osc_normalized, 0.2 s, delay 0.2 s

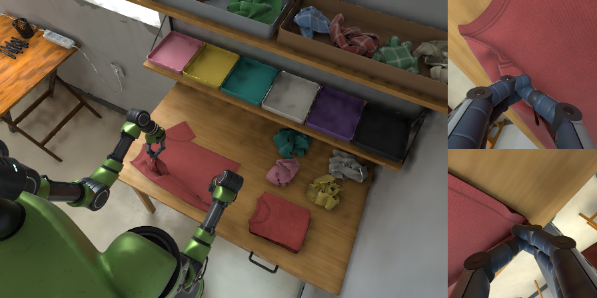R 434 -169 821, -39 0 -92, -67 -69 28, 0, tips 0 2 143, 12 -4 144, -12 4 148. L 519 193 835, -33 0 -94, 72 -65 -25, 0, tips 0 2 145, 12 1 145, -12 -7 148. Base. Camera 79 -384 2017, 45 22 -86, 46 -89 1

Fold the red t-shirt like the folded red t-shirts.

[0.046, 0.006, -0.047, 0.015, 0.158, 0.011, 1.00, 0.000, 0.000, 0.000, 0.000, 0.000, 0.000, 0.000, 0.000, 0.000, 0.060, 0.002, -0.072, -0.004, 0.120, -0.022, 1.00, 0.000, 0.000, 0.000, 0.000, 0.000, 0.000, 0.000, 0.000, 0.000, 0.000, 0.000, 0.000]
